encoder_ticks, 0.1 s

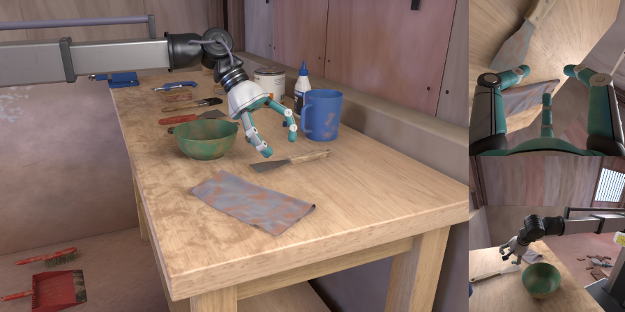R joints 3 170 169 -34 -69 77, 908 -180 71, 33 -54 -77, 16 -77 61, 62, tips 0 -39 146, 34 20 147, -34 20 147. Torso joints 661. Camera 575 -876 378, 30 87 -39, 94 -34 -3
2086,170,169,1659,1263,2926,62,0,-39,146,34,20,147,-34,20,147,661

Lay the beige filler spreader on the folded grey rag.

2093,175,174,1719,1330,2985,64,0,-40,146,35,20,147,-35,20,147,661
